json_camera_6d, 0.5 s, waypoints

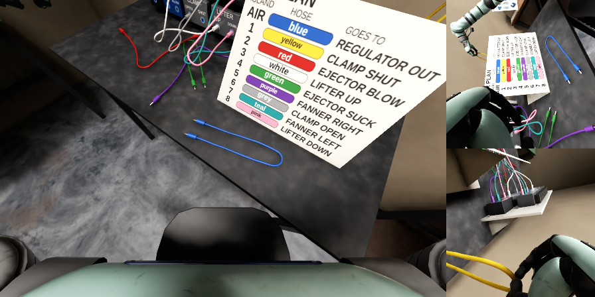R 485 -322 250, 27 -7 96, -82 -55 19, 0, tips 14 31 91, 16 44 92, 5 38 53. L -289 -217 228, 1 -1 100, -100 0 1, 12, tips 14 -22 90, 14 -57 91, 6 -36 62. Base. Head 0 52. Camera 400, 0 -41 -91
{"right": {"position": [0.485, -0.322, 0.250], "rotation": [-0.513, 0.834, 0.203, -0.816, -0.547, 0.188], "gripper": 0.000, "thumb": [0.014, 0.031, 0.091], "index": [0.016, 0.044, 0.092], "middle": [0.005, 0.038, 0.053]}, "left": {"position": [-0.289, -0.217, 0.228], "rotation": [-0.001, 1.000, 0.009, -1.000, -0.001, 0.006], "gripper": 0.012, "thumb": [0.014, -0.022, 0.090], "index": [0.014, -0.057, 0.091], "middle": [0.006, -0.036, 0.062]}, "base": [0.000, 0.000, 0.000], "head": [0.001, 0.908]}

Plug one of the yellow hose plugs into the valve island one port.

{"right": {"position": [0.485, -0.322, 0.250], "rotation": [-0.513, 0.834, 0.203, -0.816, -0.547, 0.188], "gripper": 0.000, "thumb": [0.016, 0.040, 0.086], "index": [0.018, 0.034, 0.086], "middle": [0.005, 0.038, 0.053]}, "left": {"position": [-0.289, -0.217, 0.228], "rotation": [-0.001, 1.000, 0.009, -1.000, -0.001, 0.006], "gripper": 0.012, "thumb": [0.014, -0.022, 0.090], "index": [0.014, -0.057, 0.091], "middle": [0.006, -0.037, 0.062]}, "base": [0.000, 0.000, 0.001], "head": [0.002, 0.908]}
